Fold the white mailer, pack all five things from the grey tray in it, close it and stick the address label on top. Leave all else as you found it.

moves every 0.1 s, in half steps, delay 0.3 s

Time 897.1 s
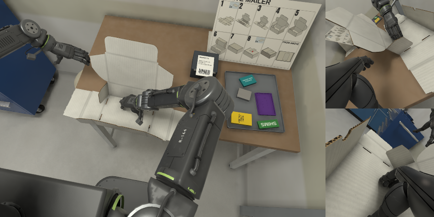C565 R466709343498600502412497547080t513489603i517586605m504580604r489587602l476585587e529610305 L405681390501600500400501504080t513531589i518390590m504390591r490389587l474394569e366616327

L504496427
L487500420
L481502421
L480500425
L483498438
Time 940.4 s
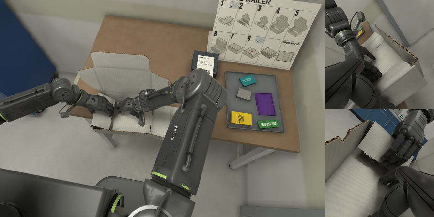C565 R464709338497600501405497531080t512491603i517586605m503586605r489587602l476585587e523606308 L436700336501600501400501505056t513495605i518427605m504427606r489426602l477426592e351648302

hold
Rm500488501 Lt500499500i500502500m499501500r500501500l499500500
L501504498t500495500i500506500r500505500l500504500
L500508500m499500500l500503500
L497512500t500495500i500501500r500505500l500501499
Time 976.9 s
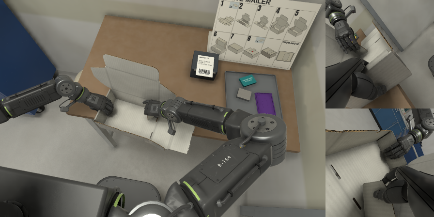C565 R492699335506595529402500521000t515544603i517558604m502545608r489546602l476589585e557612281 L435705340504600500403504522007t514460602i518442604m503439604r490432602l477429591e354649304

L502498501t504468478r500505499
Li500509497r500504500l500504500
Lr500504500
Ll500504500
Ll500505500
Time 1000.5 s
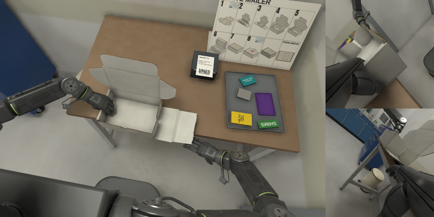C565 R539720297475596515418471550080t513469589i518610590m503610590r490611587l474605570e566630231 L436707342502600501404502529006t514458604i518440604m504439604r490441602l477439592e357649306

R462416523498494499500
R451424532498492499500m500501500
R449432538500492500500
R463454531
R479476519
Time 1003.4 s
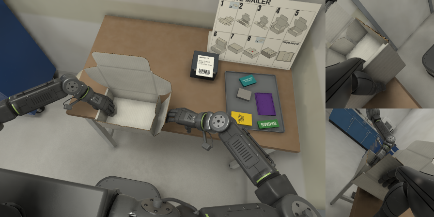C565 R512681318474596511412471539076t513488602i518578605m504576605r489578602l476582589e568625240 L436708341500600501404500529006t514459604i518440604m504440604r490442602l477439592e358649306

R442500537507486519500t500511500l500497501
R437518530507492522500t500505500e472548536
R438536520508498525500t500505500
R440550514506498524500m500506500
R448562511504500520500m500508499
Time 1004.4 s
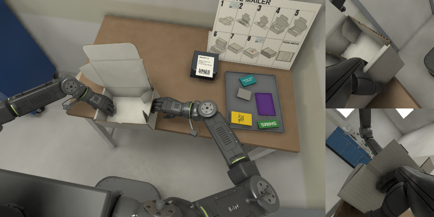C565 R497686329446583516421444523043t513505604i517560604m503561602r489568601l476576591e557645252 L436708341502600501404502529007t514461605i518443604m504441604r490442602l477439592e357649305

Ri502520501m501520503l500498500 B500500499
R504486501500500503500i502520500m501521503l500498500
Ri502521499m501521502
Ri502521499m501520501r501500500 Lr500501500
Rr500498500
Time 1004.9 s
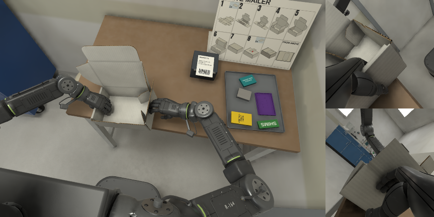C565 R495687330448584515420446524042t513509604i517564605m503565605r489571602l477572592e557645252 L433708342505600500404504529010t514465606i518444604m504441604r490441602l477439592e356649305

R493502496
Ri501515498m500511500
Rm500510500
Rm500508500
R493506496500500500500i500514499 L510500495501494508500
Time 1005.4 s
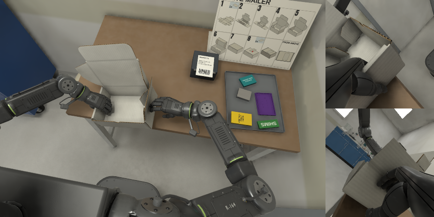C565 R497685330447583516421444524049t513510604i518570606m504574606r489570602l477571592e557645251 L434708342506600500404506529008t514462605i518442604m504440604r490442602l477439592e356650305

R497508495i500513499m500507501 L510498495499486510500
R500512494500500503500m500506501 L510496495501478511500
R504514495m500504501 L512496495500476513500
R507520495500498506500 L511494496501480511500
R510526495502500510500i501512499m500503500 L510492495
R510536495502500513500m500502500 L510492495
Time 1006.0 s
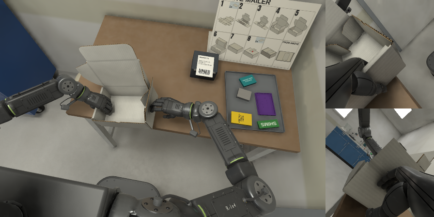C565 R498686330446582516421443524049t513510604i518570605m504573606r489570602l477571592e557645250 L434708342504600500402504521007t513461605i518442604m504440604r490442602l477439592e355650304

R510542495503500515500i501511499m500501500 L510492495t502486494i499502500
R510544495503500515500m500499500 L510492495
R507542495504500514500i501509500m500498500 L508492497
R507540495502500513500i500507500m500495499 L508492497i500501500r500499500
R505538497501500511500 Lt503484493
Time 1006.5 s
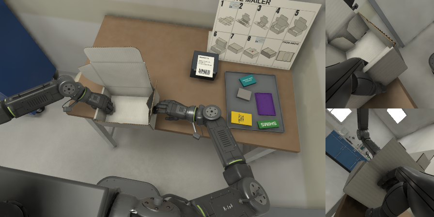C565 R501692329439577517426436523051t513510604i518572605m504574606r489570602l477571592e553650250 L435707342500600500401500515007t513461605i517442604m504440604r490442602l477439592e355649304

R505538497501500511500i500506500 L505494497
R503536497502500510500i500505500 Lt502484493r500501500
R501530496503500508500m500499500
R500518497502502504500i501504499
Ri501503499
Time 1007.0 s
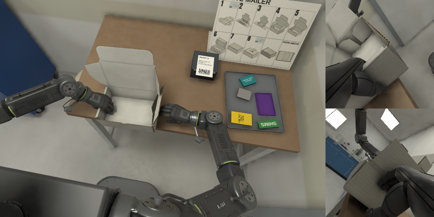C565 R503699329431570518433429521048t513510604i517573606m504570605r489570602l477571592e548655253 L435707342499600500401499514008t513462605i517443604m504440604r490441602l477439592e355649305

Ri501501500 Lr500499500
R497504497
Ri500500501
Ri500500501 Lr500501500
R498502496500500497500t500496500i500504500m500504500r500503500l500504500
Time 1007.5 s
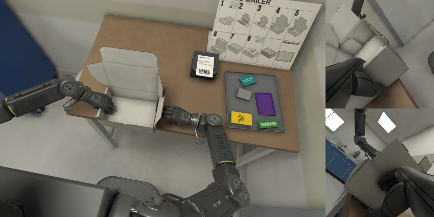C565 R503701329429567519436426521048t513510604i518572605m504569605r489570602l477571592e546657253 L436707342498600500401498514009t513463605i517443604m504440604r490442602l477439592e355649305

R502502494497498485500t500491500i500511499m500509500r500509500l500508499e517482502 L502498494
R508500494495494472500t500486500i500519498m500514500r500513500l500511496 Lr500499500
R515498492491492461500t500484499i500525495m500516500r500513500l500511495
R522498490492492457500t500483496i500529490m500517497r500516497l500515492 L504500495
R527500487491494455500t500484493i500531484m500516494r500518493l499516490 Lr500501500
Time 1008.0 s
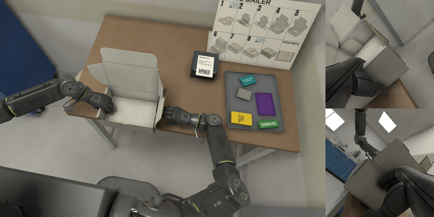C565 R504701329431570518433429521058t513504605i518574606m504575605r489576603l476577591e549654253 L435707342498600500401498514009t513463605i517443604m504440604r490442602l477439592e355649305

R534500485491496455500t500484491i500528480m500514492r500516492l499515488 L505500497
R548502475491496455500t499484488i501527473m500516488r500517488l498513488 L505500497
R563498470491498458500t500489491i501517479m500511492 Lt501485494
R570488468492504467500m500507494 L503500497t501487495i500502500
R570474471495510478500i501501497m500503498l499503497 Lt501487495i500504499m500501500r500503499l500501500
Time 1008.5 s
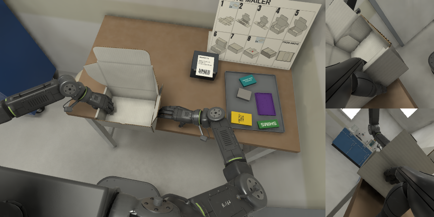C565 R510702327454588510414453521080t513477597i517613589m503601598r489602595l476598578e556646252 L436707342499600500401499514007t513461604i517442604m504440604r490442602l477439592e355649305

R567472471496516486500t500499499i501499501 Li500506499
R569478469496518489500i500497504e530452462 Li500507499m500503500
R570492468497520492500i500491511e524458466 Lt502486495l500501500
R573506468497518492500i499489513 Lt501491497i500505499m500501500r500502500
R568524466498518493500i499490511
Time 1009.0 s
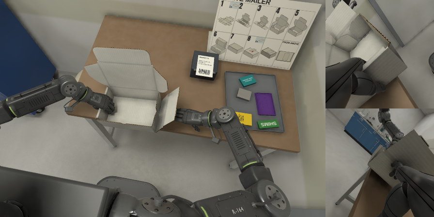C565 R525699321472596508408471527080t513469589i518624574m503611591r489611588l474604571e564636245 L436707342499600500401499515006t513459604i517441605m504440604r489441602l477440592e356649305

R567534468498518493500
R576518467497520492500
R581496470497520492500i500499501
R565484477497516495500
R537488487498508496500
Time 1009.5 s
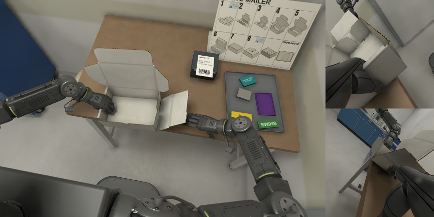C565 R540702315478597509412476540080t513469589i517611589m503611591r489611588l474605571e566630238 L436707342499600500401499515006t513460604i517442605m504440605r489441602l476441592e356649305

hold
R501496498
hold
hold
R498478499498504499500 L500498497500500506500t500495499i500502500
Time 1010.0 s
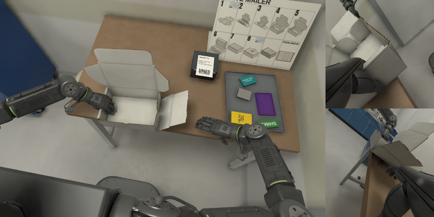C565 R550701312482598510414480547080t513469589i517610590m503611591r489611588l474605571e568627236 L436707342499600500401499514006t513460604i517442605m504440605r489441602l476441592e356649305

R501456498498510499500 L501498498501500511500t501500500i500501500r500501500
R504438498498516496500 L501496498501500511500t500501500i500499500m500499500r500499500l500499500
R498430496498522496500 L503494500500498506500t500501500i500498500m500498500r500498500l500498500
R475424492497532495500 L503486503498494493500t500501500i500497500m500497500r500497500l500497500
R448422487495540496500 L506480505497490482500t500502500i500497500m500496500r500496500l500496500
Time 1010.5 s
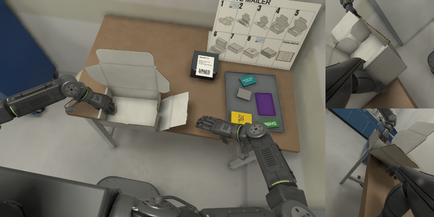C565 R551697312483598509416481550080t513469589i517610590m503611591r489611588l474605571e569622234 L436707342495600501401495515008t513461605i517441605m504441605r489442602l476441592e357649306

R424434487494546495500 L505470507499490480500t500512499i500491500m500491500r500492500l500492500
R411452490494546495500 L503464505499494483500t500521499i500486500m500487500r500487500l500488500
R408468497494544495500 L502458501t500524499i500485500m500486500r500486500l500487499
R407474504494542498500 L502456501i500492500m500492500r500492500l501493499
R406482509494542498500 L500448500i500498500m500498500r500499500l501500500
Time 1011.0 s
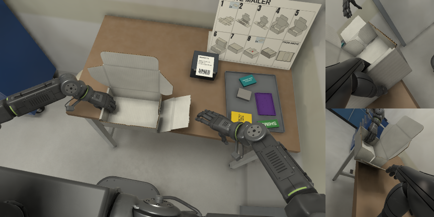C565 R543682310491599509431487571080t513469589i517610590m503611591r489611588l474605571e571603228 L438703343502600500401502510023t513469605i517434605m504432605r489434602l476433592e355649305

R407490513494544498500 L500438500t500503500i500502500m500502500r500503500l500503501
R408496518495548496500 L500430497i500504500m500504500r500504500l500504501
R407500525495550496500 L501430496i500504500m500505500r500504500l500502500
R401502539495552496500e463668555 L511442499500496500500i500504500m500505500r500504500l500501500
R395502555494550498500 L526460504499490502500i500504500m500504500r500503500l500501500
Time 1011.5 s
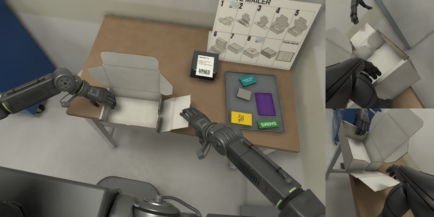C565 R524679311496600505454494589080t513469589i517610590m503611591r489611588l474605571e571609229 L438693343505600499401505509053t513490604i517424605m504424605r489426602l477425592e353645307

R397502565494544498500 L556478511499480502500i500504500m500504500l500502500
R407502565494536498500 L589492516500472503500
R431502549496526499500e434586586 L613516513502470501500
R459502526 L620544505502472501500
L596552498501478498500
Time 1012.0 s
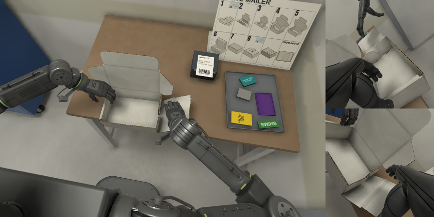C565 R504680320499600501487499599080t513469589i517610590m503611591r489611588l474605571e559643245 L444684344504600499400504503047t513490604i517430605m504431605r489430602l477429592e358645311

R496500499 L558538494
hold
hold
hold
hold
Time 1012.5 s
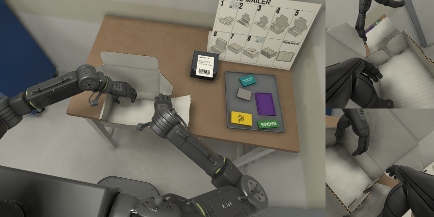C565 R498680325499600500496500600080t513469589i517610590m503611591r489611588l474605571e554649251 L463691346503600500401503486046t513490604i517431605m504431605r489431602l477429592e372650313

hold
hold
R500498497
R500498494
hold
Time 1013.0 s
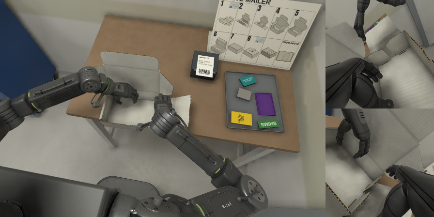C565 R497680325499600500496500600080t513469589i517610590m503611591r489611588l474605571e554648251 L463691345504600500401504486046t513490604i517431605m504431605r489431602l477429592e372650312

hold
hold
L500504497t500501500i500499500m500499500l500499500
R498498499 L497528497t500507500i500494500m500493500r500494500l500494499
L494556495502502501500t500512500i500488500m500488500r500488500l500490497
L491578495t500516500i500487501m500484501r500487500l500488495
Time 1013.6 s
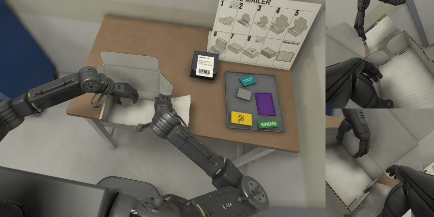C565 R498680325499600500496500600080t513469589i517610590m503611591r489611588l474605571e555648251 L463691345504600500401504486046t513490604i517431605m504431605r489431602l477429592e372650312

L490582494500502503500m500489500r500490500
R500500500 L491566495i500495499r500494500l500495498
R503500503e508488507 L492548493
R509502508e512480508 L497532495
R515504513501498498500e516476509 L500524494
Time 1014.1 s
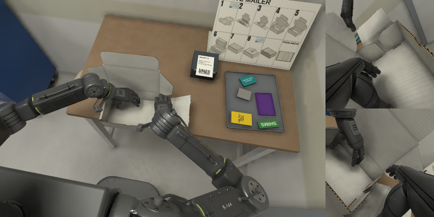C565 R498680325499600500496500600080t513469589i517610590m503611591r489611588l474605571e555648251 L462704345503600500401503487079t513507604i517416606m504415606r489416603l477416587e374654309

R520504514 L498516496
R523502517500496500500 L498516496
R523502517 L497516497i501495498m500499501
R524500521500496500500 L497516497
R531500532500494500500 Li501494498
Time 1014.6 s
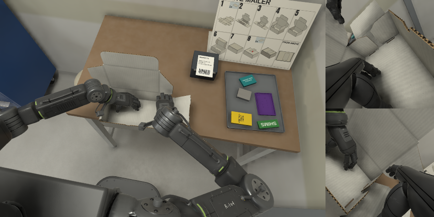C565 R500681327500600500495500600080t513469589i517610590m503611591r489611588l474605571e557644252 L462709344503600501401503487080t512508604i517417606m503414604r489414603l477414587e374656308

R540500542500490500500 Lt501498501i501494498
R545502549498482499500 Li501494498
R545502552498474499500 Li500495498m500499502
R539502550496466499500 Li500497499
R533502547494462498500 Lt502497501i499500500
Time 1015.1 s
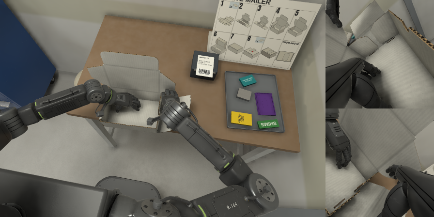C565 R506681333500600499490501599080t513469589i517610590m503611591r490610588l474605571e559641253 L462709344503600501401503487080t512508604i518415605m503414604r489414603l477414587e374656308

R528504548494460498500r499502499
R525506548494458498500 Li500501500m500498501
R521506547494458498500
R515506547494458498500
R509506548497458497500r500499500 Lt502497501
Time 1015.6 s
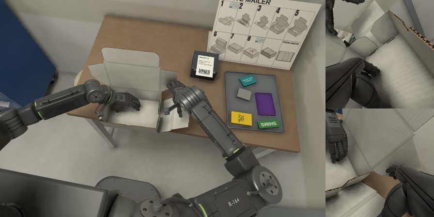C565 R514682343502600496465505594080t513469589i517610590m504611591r489611588l474605571e559638259 L462709344504600501401504487080t512508604i517414605m503414605r489414603l477414587e374656308

R505506544497460497500 Li500496499
R502504531498472499500 Lt502496501
R500502518498484499500 Li500496498
Ri500502498m499502499 Li500499499
Lm500497501
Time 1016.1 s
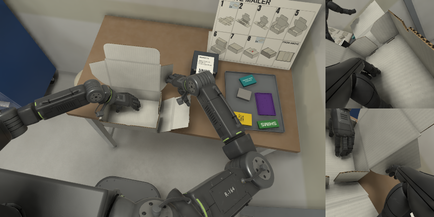C565 R517683352505600493439508579080t513469589i517609591m504610591r489611587l474605570e555638269 L462709344504600501401504487080t512508604i517415606m503414605r489414603l477414587e374656308

hold
Ri500503498 Li500498499
Lt502495501i500497499
Ri500503497 Lm501497502
Rm500501499 Li501496499
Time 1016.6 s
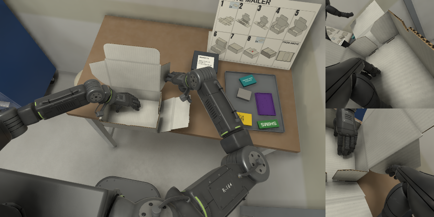C565 R517684353505600493435509576080t513469589i518609591m503610591r489611587l474605570e554638270 L462709344503600501401504487080t512508604i517416606m503414605r489414603l477414587e374656308

Ri500504497
Li500498500
R500500500 Lt502495501
Rm501500500 Lm500498500
R500496484502508501500i500504497
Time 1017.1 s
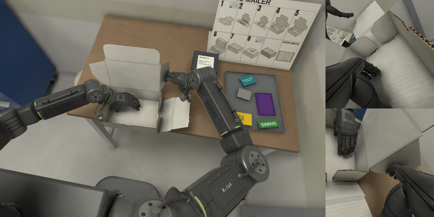C565 R517684353506600493435509576080t513469589i518609590m503611590r489611587l474605570e554638270 L462709344504600501401504487080t513508604i518413605m504414606r489414603l477414587e373656308

R502488457506522502500 Lt502494501
R504482427509530505500i500504497 Lt502495500
R503482405510528506500m500499501 Lt502495501
R517486394511516509500i500500501
R543490389511500509500i500498502
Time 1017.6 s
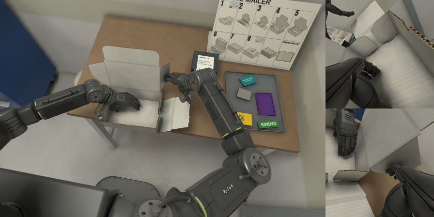C565 R517683350504600495440507580080t513469589i518611589m504611590r489611587l474605570e558637264 L462709344503600501401504487080t513508603i518414605m504414605r489414603l477414587e374656308

R553492408509490508500i500497502 Lt501498502i500502501m500500501l500499499
R540494442 Lt501486503i500510502m500505501l499500500
Lt501467503i500517503m500509501l499500500
Lt501474504i500510502m500507501
Lt501483503i500503501m500505501l501500500
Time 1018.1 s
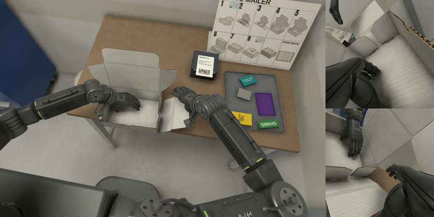C565 R524680330499600503445497584080t513469589i518611589m504610591r489611587l474605570e568626242 L462709344503600501401503487080t512508604i518415606m503414605r489414603l477414587e374656308

Lt501491502i500499500m500502501
Lt501496501i500497499m500501500
Lt501498500i500496499
R499502502 Lt501500500m500499500
Lt501501500i500494499
Lt501501500
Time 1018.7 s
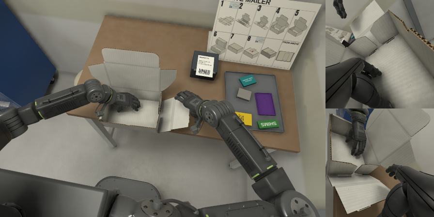C565 R525680328498600503444496583080t513469589i518610589m504610591r489611587l474605570e568625241 L462709344503600501401503487071t512503605i517422607m503416605r489414603l477414587e374656308

Lt501501500i500495499
Lt501502500
hold
hold
R528500489503486503500 Lm500497501
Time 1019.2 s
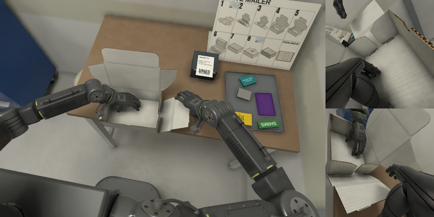C565 R525680328498600503444496583080t513469589i518610589m504610591r489611587l474605570e568625242 L462709344502600501401502487076t512505605i517416606m503417604r489414603l477414587e374656308

R555502479506472505500 Lt501502500
R576504470509462508500
R577508469509460508500
R571512469511458509500
R564518468509458511500
R557528467510458513500
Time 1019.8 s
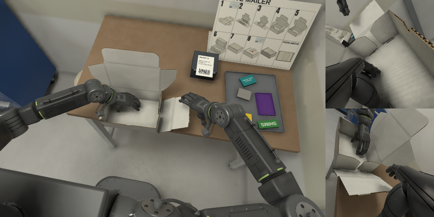C565 R534681325494600505432492573080t513469589i518610589m504610591r489611587l474605570e570620237 L462709344503600501401503487076t512505605i517416606m503416604r489414603l477414587e374656308

R550542466510460513500
R533564471508462512500e486546517
R511582475508466512500e481558526
R479580485505474510500
R454566492503484505500
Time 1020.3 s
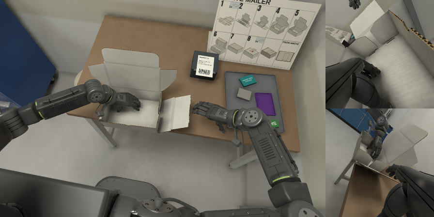C565 R546686319483598509415481550080t513469589i518610589m504610591r489611587l474605570e569624237 L462709344503600501401503487076t512505605i517416606m503417605r489414603l477414587e374656308

R433538501
R423514507
R421486512500500500500
R427470511
R448470508m500501499
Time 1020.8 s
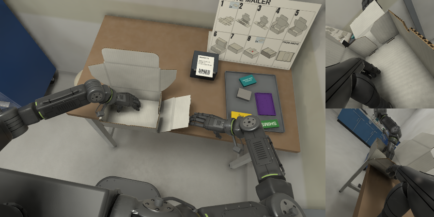C565 R540700316477597509410475536080t513469589i518610589m504610591r489611587l474605570e565633240 L462709344503600501401503487077t512506605i517416606m503417605r489414603l477414587e374656308

hold
hold
hold
hold
hold
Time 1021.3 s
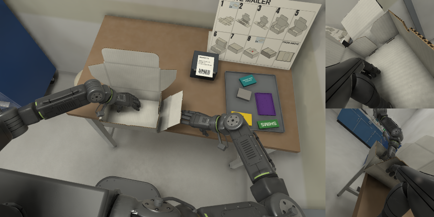C565 R529696318477597509410475536080t513469589i518610589m504611591r489611587l474605570e566632240 L462709344503600501401503487077t512505605i517416606m503416604r489414603l477414587e374656308

hold
hold
R497498500
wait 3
R485482511t500505505i500494505m500494505r500495505l502495506
R472466521500498500500t500510509i500489509m500489509r500489509l502490510
R461454527502498501500t500511508i500488509m500488509r500489509l502489510
R455454527500496503500t500508505i500488508m500488508r500488508l501489509
R454454526i500487507m500487506r500488507l500490507
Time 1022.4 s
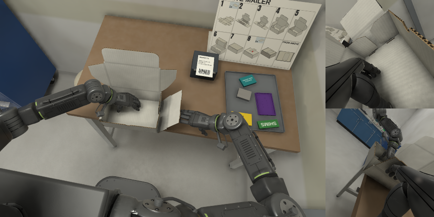C565 R527693319476597509410475536080t513473594i518605594m504605596r489606592l476600576e566632241 L462709344503600501401503487077t512506605i517416606m503417604r489414603l477414587e374656308

R452456528500496503500t500503502i500488506m500488504r500487504l500490506
R451458532502492504500t500505503i500488504m500489502r500488502l500491505
R455458537502486504500t500506503i500490501m500490500r500489500l500495503
R453460539502478507500t500508503i500489500m500488500r500488500
R453464539503474508500t500511503i500496499m500495500r500494500l500497501e478518563
